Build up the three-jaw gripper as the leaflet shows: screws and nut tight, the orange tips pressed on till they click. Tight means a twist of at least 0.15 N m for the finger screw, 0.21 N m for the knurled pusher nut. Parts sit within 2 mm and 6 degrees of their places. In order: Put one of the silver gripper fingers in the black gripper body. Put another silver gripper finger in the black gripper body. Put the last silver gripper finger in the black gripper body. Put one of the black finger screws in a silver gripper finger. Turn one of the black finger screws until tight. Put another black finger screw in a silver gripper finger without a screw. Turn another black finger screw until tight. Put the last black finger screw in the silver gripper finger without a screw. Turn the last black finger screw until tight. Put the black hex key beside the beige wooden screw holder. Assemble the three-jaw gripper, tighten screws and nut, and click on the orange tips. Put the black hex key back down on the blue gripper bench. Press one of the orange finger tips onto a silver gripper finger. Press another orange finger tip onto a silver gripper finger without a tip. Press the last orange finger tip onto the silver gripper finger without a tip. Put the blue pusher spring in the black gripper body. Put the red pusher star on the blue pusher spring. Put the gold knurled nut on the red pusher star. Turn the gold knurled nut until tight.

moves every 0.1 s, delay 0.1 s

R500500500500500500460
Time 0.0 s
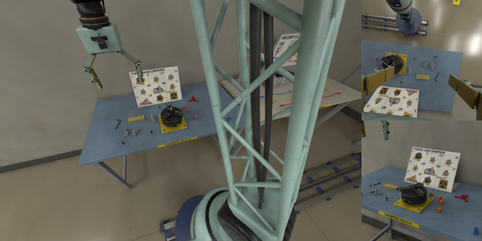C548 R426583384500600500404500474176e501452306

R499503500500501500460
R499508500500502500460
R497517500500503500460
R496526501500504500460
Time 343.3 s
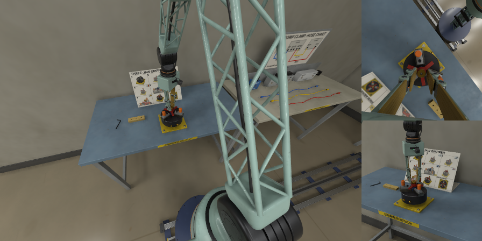C548 R482643415500600500462500407037e511468345

R500500500500461500500
R500500500500460500500
R500500500500460500500
R500500500500461500500
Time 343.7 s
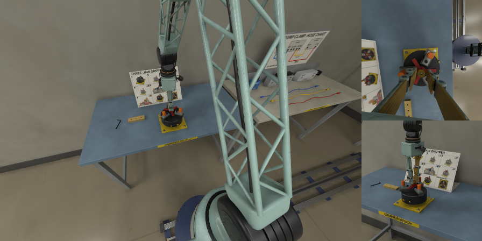C548 R482643415500600500516500401037e511468345

R500500500500461500500
R500500500500460500500
R500500500500460500500
R500500500500461500500
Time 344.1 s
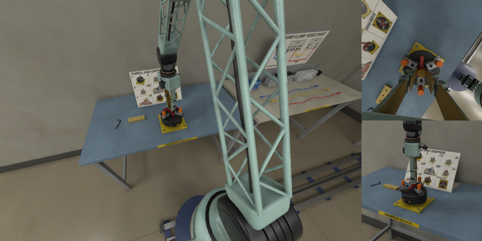C548 R482643415501600500570499429037e511468345

R500500500500461500500
R500500500500460500500
R500500500500460500500
R500500500500461500500
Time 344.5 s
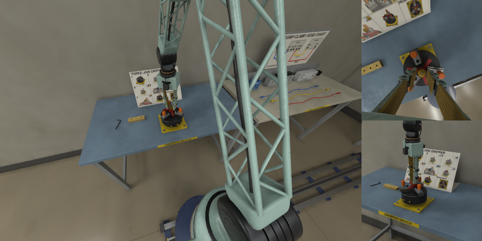C548 R482643415501600500599499483037e511468345

R500500500500471500500
R500500500500487500500
hold
hold
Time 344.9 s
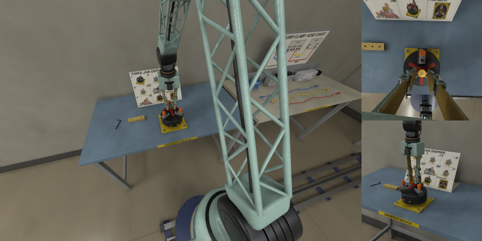C548 R482643415501600500598499517037e511468345

R500500500500502500463
R500500500500506500500
R500500500500520500500
R500500501500534501500
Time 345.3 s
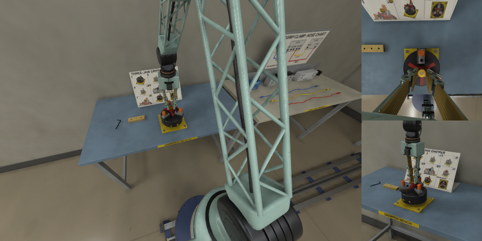C548 R482643415501600500600499503029e511468345

R500500501500539501500
R500500500500540500500
R500500500500540500500
R500500500500540500500
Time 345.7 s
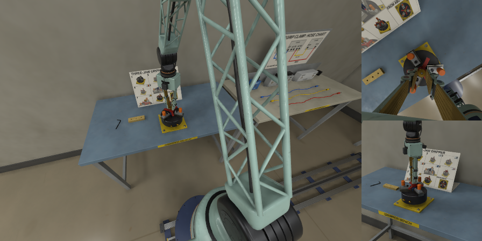C548 R482643415500600500583500444029e511468345

R500500500500540500500
R500500500500540500500
R500500500500539500500
R501500500500539500500
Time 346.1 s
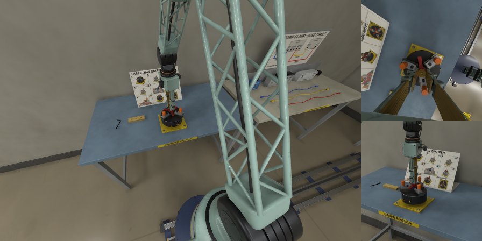C548 R482643415500600500542500409029e511468345

R501500500500540500500
R501500500500540500500
R501500499500540500500
R501500499500540500500
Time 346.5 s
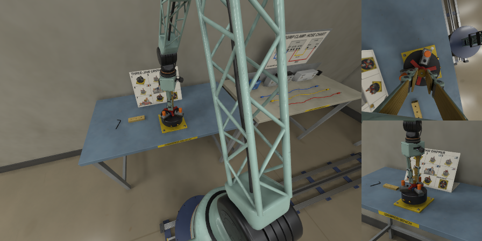C548 R482643415500600500482500402029e511468345

R501500499499540500500
R501500499499539500500
R500500499500539500500
R500500499500540500500
